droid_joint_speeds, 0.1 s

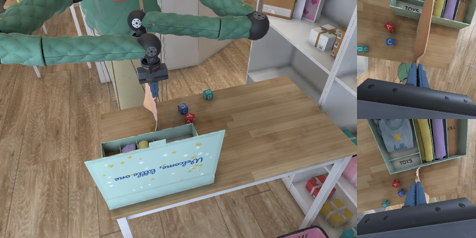R joints 91 40 -100 121 -96 82 93, 633 -79 271, 2 -1 -100, -18 -98 0, 3. L joints 74 24 -90 140 64 -100 102, 428 -48 266, 19 -4 -98, -21 -98 0, 3. Torso joints 833. Base. Camera 1492 -335 962, -67 28 -68, 42 91 -4

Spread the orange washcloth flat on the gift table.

[0.05, -0.09, 0.04, 0.06, 0.03, 0.07, 0.07, 1.00, 0.14, 0.08, -0.01, 0.12, 0.18, 0.01, 0.22, 0.94, 0.016, 0.000, 0.000, 0.00]
